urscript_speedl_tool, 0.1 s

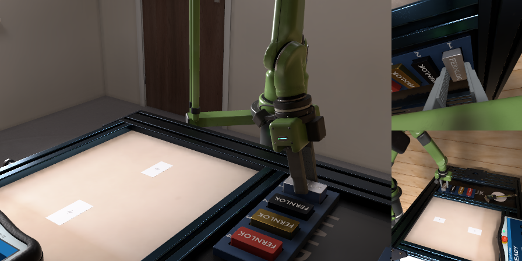R 198 406 703, 21 97 -14, 57 -1 82, 33. Camera 431, 0 39 92, 100 0 0

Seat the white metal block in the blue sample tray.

speedl(in_tool([0.011, 0.005, 0.017, 0.00, 0.00, 0.00]), a=5)
rq_move(255)
